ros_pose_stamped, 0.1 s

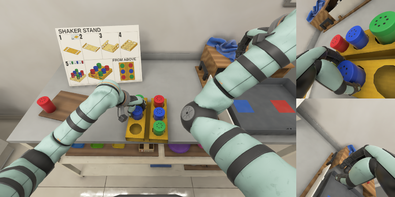R 514 -291 1132, 14 -1 -99, 99 -5 14, 12, tips 13 27 104, 17 52 106, 3 52 105. L 483 46 880, 0 0 -100, -65 76 0, 45, tips 13 -9 104, 17 -67 105, 3 -66 105. Base. Head 0 42. Camera 141 0 1368, 65 0 -76, 0 -100 0
right_pose: {position: {x: 0.5139, y: -0.2915, z: 1.1324}, orientation: {x: 0.725, y: 0.686, z: 0.045, w: 0.051}}
right_gripper: {position: 0.0124}
right_thumb: {thumb_x: 0.0130, thumb_y: 0.0268, thumb_z: 0.1042}
right_index: {index_x: 0.0174, index_y: 0.0521, index_z: 0.1056}
right_middle: {middle_x: 0.0032, middle_y: 0.0516, middle_z: 0.1052}
left_pose: {position: {x: 0.4829, y: 0.0462, z: 0.8803}, orientation: {x: -0.346, y: 0.938, z: -0.001, w: 0.001}}
left_gripper: {position: 0.0451}
left_thumb: {thumb_x: 0.0133, thumb_y: -0.0091, thumb_z: 0.1043}
left_index: {index_x: 0.0172, index_y: -0.0671, index_z: 0.1051}
left_middle: {middle_x: 0.0033, middle_y: -0.0664, middle_z: 0.1053}
base: {forward: 0.0000, left: 0.0000, turn_left: 0.000}
head: {pan: -0.001, tilt: 0.733}

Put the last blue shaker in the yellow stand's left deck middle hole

right_pose: {position: {x: 0.5135, y: -0.2915, z: 1.1326}, orientation: {x: 0.725, y: 0.686, z: 0.045, w: 0.051}}
right_gripper: {position: 0.0127}
right_thumb: {thumb_x: 0.0130, thumb_y: 0.0262, thumb_z: 0.1040}
right_index: {index_x: 0.0174, index_y: 0.0521, index_z: 0.1048}
right_middle: {middle_x: 0.0031, middle_y: 0.0521, middle_z: 0.1051}
left_pose: {position: {x: 0.4827, y: 0.0462, z: 0.8806}, orientation: {x: -0.345, y: 0.938, z: -0.001, w: 0.001}}
left_gripper: {position: 0.0609}
left_thumb: {thumb_x: 0.0133, thumb_y: -0.0001, thumb_z: 0.1043}
left_index: {index_x: 0.0172, index_y: -0.0781, index_z: 0.1051}
left_middle: {middle_x: 0.0033, middle_y: -0.0764, middle_z: 0.1053}
base: {forward: -0.0001, left: 0.0000, turn_left: 0.000}
